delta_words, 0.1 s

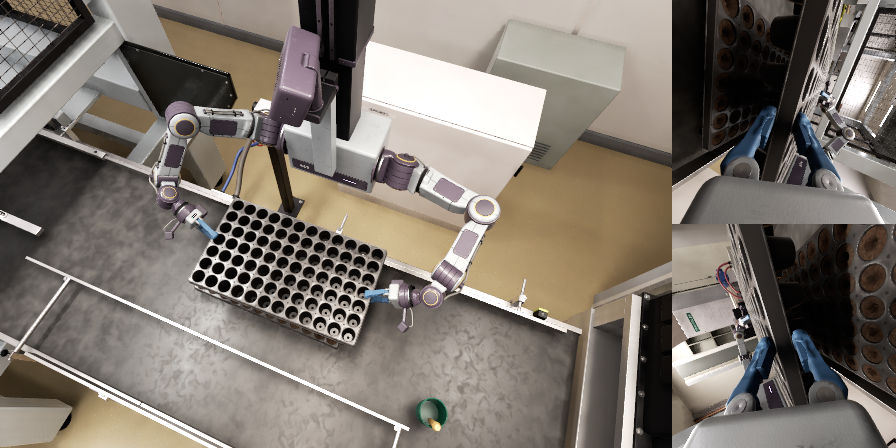R -390 1093 490, 73 39 -55, -38 91 15, 19. L 100 1095 295, -91 41 10, -39 -91 16, 17. Base. Camera 1266, 0 90 44, 100 0 0

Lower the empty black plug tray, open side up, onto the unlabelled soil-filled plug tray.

R left 5 down 7 away 3 close 19 L left 6 down 7 away 2 close 16 B500500500
